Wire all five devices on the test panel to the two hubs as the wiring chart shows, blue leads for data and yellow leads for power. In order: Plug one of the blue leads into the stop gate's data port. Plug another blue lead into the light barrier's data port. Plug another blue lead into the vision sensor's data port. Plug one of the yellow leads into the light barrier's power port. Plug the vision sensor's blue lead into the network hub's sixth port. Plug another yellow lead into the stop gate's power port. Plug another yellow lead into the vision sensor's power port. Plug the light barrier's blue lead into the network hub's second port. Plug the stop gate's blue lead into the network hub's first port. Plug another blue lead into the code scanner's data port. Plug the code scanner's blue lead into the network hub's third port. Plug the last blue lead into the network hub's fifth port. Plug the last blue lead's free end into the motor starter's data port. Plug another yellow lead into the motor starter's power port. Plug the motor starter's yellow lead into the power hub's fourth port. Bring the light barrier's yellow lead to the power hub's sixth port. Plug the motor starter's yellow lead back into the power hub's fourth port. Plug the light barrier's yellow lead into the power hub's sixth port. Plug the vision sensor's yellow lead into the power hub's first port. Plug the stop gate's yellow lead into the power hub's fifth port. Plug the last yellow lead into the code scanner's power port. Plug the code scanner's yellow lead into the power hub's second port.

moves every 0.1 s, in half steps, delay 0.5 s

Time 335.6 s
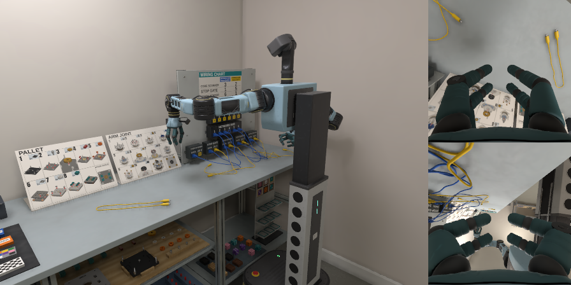C515 R618622720438551441574514434022t519481609i519519609m481519609r481481609e685578685 L444591622501600500462500408024t518520631i519480631m481480631r481520631e486538557

hold
hold
R502500500500500500500
R502500500
R502500502502494498500t500499500i500501500m500501500r500499500
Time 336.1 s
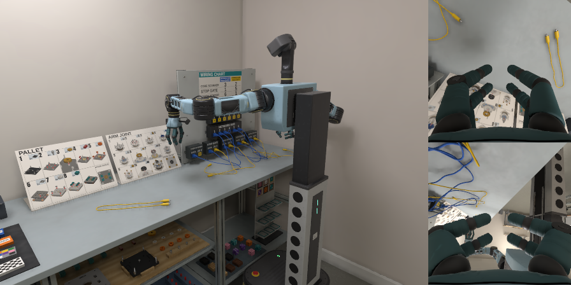C515 R614613720447561441580514442022t519481609i519519609m481519609r481481609e688571690 L444591622501600500462500408024t518520631i519480631m481480631r481520631e486538557

R503498506505484495500
R504498512509470493500
R504498515513460490500
R503498518519452489500e484438588
R503496520522444488500e479422595
R503496520524436488500e470420592
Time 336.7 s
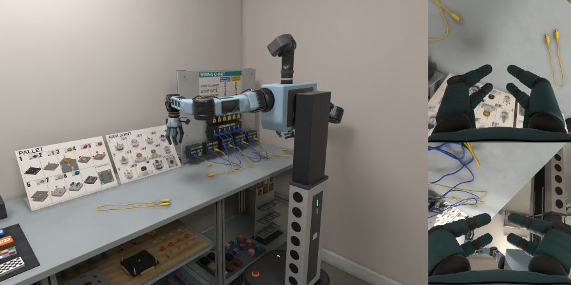C515 R614612720448561441581514443022t519481609i519519609m481519609r481481609e688571691 L444591622501600500462500408024t518520631i519480631m481480631r481520631e486538557

R506496523527432490500e462442577
R506496525529432493500e460476555
R506496525530432497500e463502536
R503498522530430499500e468506527
R503498520529430504500e471506523
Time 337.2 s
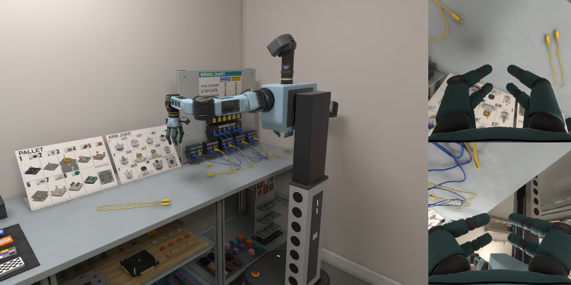C515 R614612724474572435596512474024t519480609i519520609m481520609r481480609e684559710 L444591622500600500462500408024t518520631i519480631m481480631r481520631e486538556

R503498518529430505500e479494520
R503498518528430510500e488486514
R503498516526430512500e494480511
R504500515525430514500
R506500513521428517500
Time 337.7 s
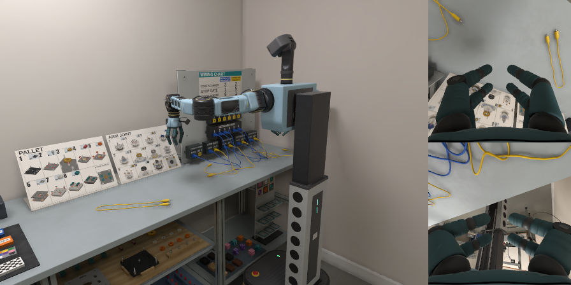C515 R615612729505583445597508521024t519480609i519520609m481520609r481480609e677556718 L444591622500600500462500408024t518520631i519480631m481480631r481520631e486538556

R506502511519428517500
R508504511515428520500
R508504511513428520500
R510506511509428521500
R511506508507428521500
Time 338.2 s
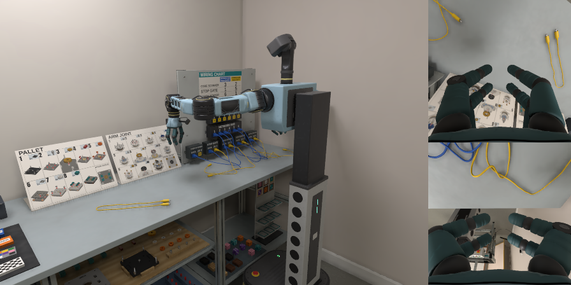C515 R615611733521593470573505568024t519480609i519520609m481520609r481480609e675553721 L444591622501600500462500408024t518520631i519480631m481480631r481520631e486538556

R513506508505428521500
R516506510503426520500
R518508511501426518500
R520512511498426514500
R522514513498426512500
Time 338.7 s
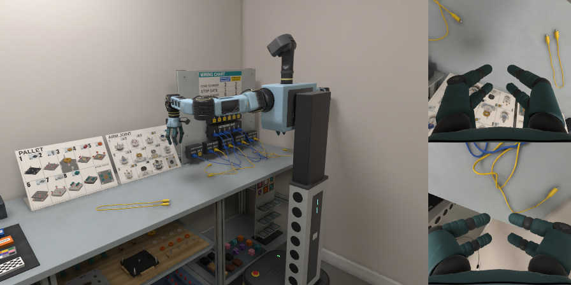C515 R616612736518598492529502596024t519480609i519520609m481520609r481480609e679541720 L444591622501600500462500408024t518520631i519480631m481480631r481520631e486538556

R525514516498426511500
R525514518497424509500
R527516518497424505500
R527518518498424502500
R529520520498424500500
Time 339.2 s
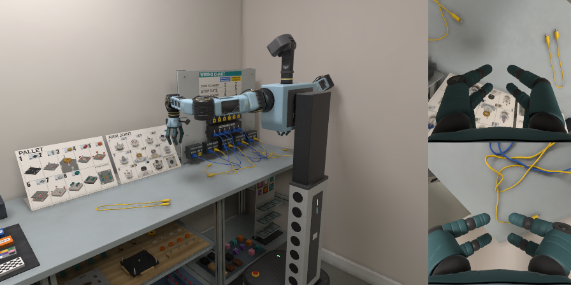C515 R618614737507600501475501597024t519480609i519520609m481520609r481480609e680522718 L444591622501600500462500408024t518520631i519480631m481480631r481520631e486538556

R528520524500424500500
R528522524500424500500
R527522528500424500500
R525522530500424500500
R521524533500422500500
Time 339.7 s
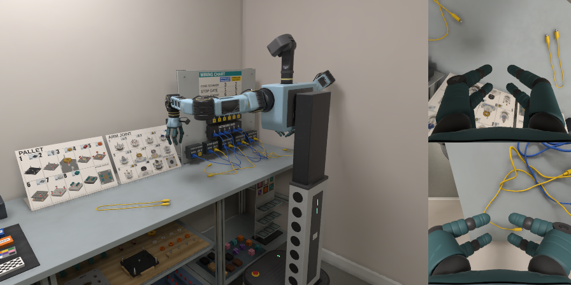C515 R623618740501600500428500570024t519480609i519520609m481520609r481480609e680517716 L444591622501600500462500408024t518520631i519480631m481480631r481520631e486538556

R517526534498422500500
R510528539498424500500
R503530542498426500500
R495532545498430500500
R491538546500434498500
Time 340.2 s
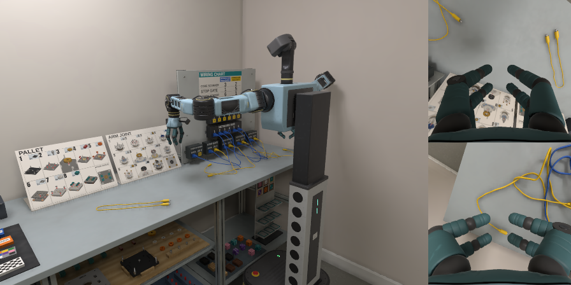C515 R629622746500600500402500521024t519480609i519520609m481520609r481480609e680519717 L444591622501600500462500408024t518520631i519480631m481480631r481520631e486538556

R490548542500442498500
R490558536500452498500
R490562528500464498500
R495560517502478500500
R497546509502488500500
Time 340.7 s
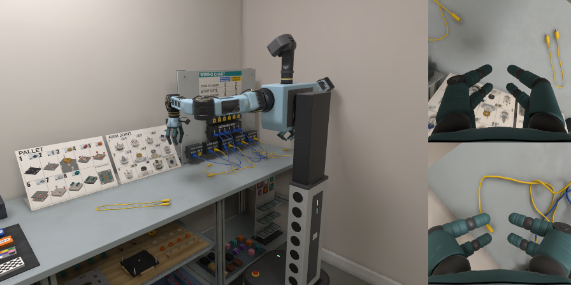C515 R632628754500600498406500467024t519480609i519520609m481520609r481480609e681529719 L444591622501600500462500408024t518520631i519480631m481480631r481520631e486538556

R498526502
hold
hold
hold
R520492501
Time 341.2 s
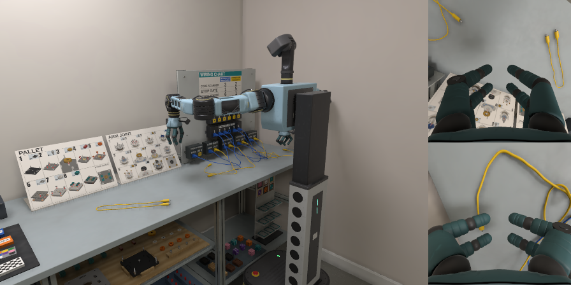C515 R630640762502600497421499438024t519480609i519520609m481520609r481480609e678550719 L444591622501600500462500408024t518520631i519480631m481480631r481520631e486538556

R539488502502498500500
R561486504502496500500
R569490503502494500500
R565498502502494500500
R551508500
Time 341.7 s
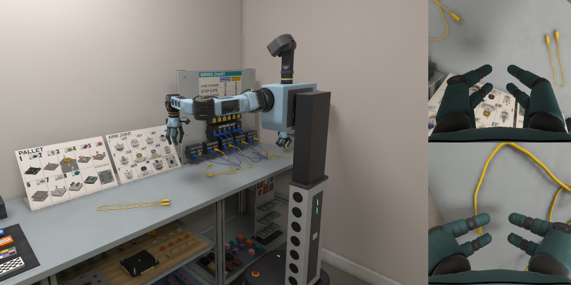C515 R630643762502600497423500436024t519480609i519520609m481520609r481480609e677553719 L444591622501600500462500408024t518520631i519480631m481480631r481520631e486538556

R530508499500496500500
R516506499
hold
hold
hold
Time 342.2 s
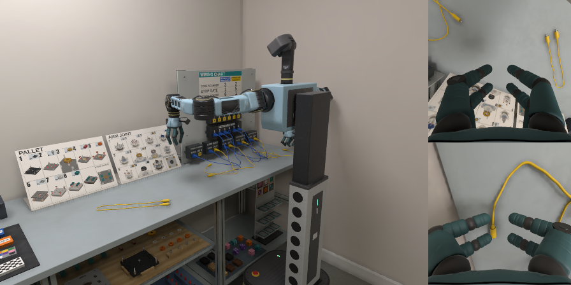C515 R641642763502600499425501434024t519480609i519520609m481520609r481480609e680543719 L444591622501600500462500408024t518520631i519480631m481480631r481520631e486538556

hold
hold
R500498498
hold
R499498496
hold
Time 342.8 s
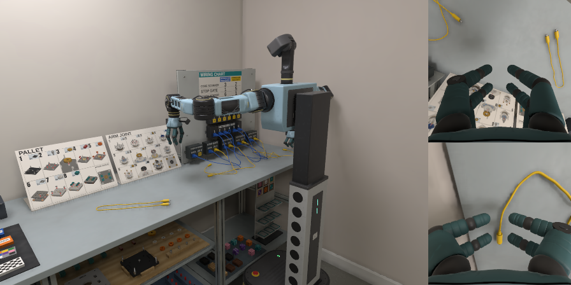C515 R645643763502600499426501433024t519480609i519520609m481520609r481480609e680541719 L444591622501600500462500408024t518520631i519480631m481480631r481520631e486538556

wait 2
R497516507500502500500
R492534513
R490548514500504500500
R492552511
R495544505
R496534501
